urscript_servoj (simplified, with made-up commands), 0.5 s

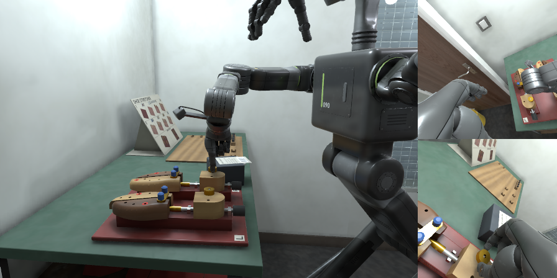R joints 93 -6 -102 66 89 -116 170, 456 3 106, 0 -1 -100, -15 -99 1, 12, tips 14 28 124, 15 66 125, 7 45 63, -10 43 56, -22 42 51. L joints 135 55 -81 117 98 -104 67, 358 225 445, 0 0 -100, -100 -10 0, 96, tips 15 12 123, 21 -106 124, 4 -106 125, -13 -107 122, -28 -104 102. Torso joints 300. Base. Camera 589 769 361, -15 -96 -22, -99 16 0
right: servoj([1.6156, -0.1086, -1.7873, 1.1567, 1.5545, -2.0176, 2.9654])
right: rq_move(222)
right: set_thumb([0.014, 0.028, 0.124])
right: set_index([0.015, 0.066, 0.125])
right: set_middle([0.007, 0.045, 0.063])
right: set_ring([-0.010, 0.043, 0.056])
right: set_little([-0.022, 0.042, 0.051])
left: servoj([2.3549, 0.9662, -1.4061, 2.0387, 1.7136, -1.8193, 1.1689])
left: rq_move(0)
left: set_thumb([0.015, 0.012, 0.123])
left: set_index([0.021, -0.106, 0.124])
left: set_middle([0.004, -0.106, 0.125])
left: set_ring([-0.013, -0.107, 0.122])
left: set_little([-0.028, -0.104, 0.102])
set_torso([0.300])
set_base([0.000, 0.000, 0.0000])

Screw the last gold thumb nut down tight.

right: servoj([1.6526, 0.0504, -1.8061, 1.6025, 1.1840, -1.8296, 2.4091])
right: rq_move(204)
right: set_thumb([0.014, 0.023, 0.124])
right: set_index([0.015, 0.069, 0.125])
right: set_middle([0.007, 0.044, 0.067])
right: set_ring([-0.010, 0.041, 0.058])
right: set_little([-0.022, 0.040, 0.054])
left: servoj([2.3549, 0.9670, -1.4059, 2.0393, 1.7137, -1.8193, 1.1686])
set_base([0.000, 0.000, 0.0002])
